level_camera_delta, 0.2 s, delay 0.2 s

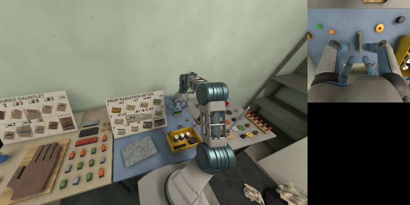R 217 618 622, 0 100 0, -51 0 -86, 39, tips 0 -29 157, 28 0 157, 0 29 157, -29 0 157. Base. Camera 724, 0 68 74, 100 0 0

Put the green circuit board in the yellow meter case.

R500506499500500500497t500502499i498500499m500497499r503500499 B500500500
